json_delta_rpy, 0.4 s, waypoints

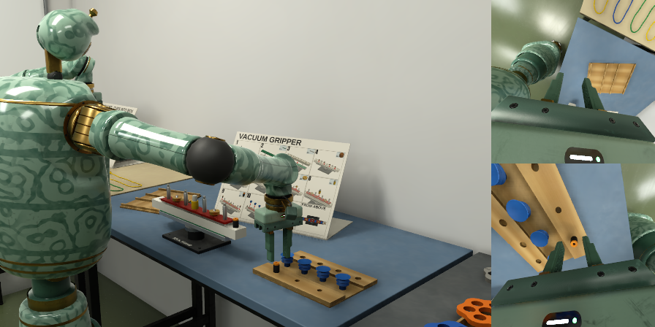R 400 -458 64, 0 0 -100, -98 19 0, 36. L 283 345 289, -1 -1 -100, 98 18 -1, 37. Base. Camera -465 -1359 586, 63 74 -23, 76 -65 -1

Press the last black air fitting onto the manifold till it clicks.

{"right": {"position": {"x": 3.0, "y": 11.0, "z": -28.8}, "rotation": {"roll": -0.5, "pitch": 0.2, "yaw": 0.1}}, "left": {"position": {"x": 0.1, "y": 0.0, "z": -0.1}}}
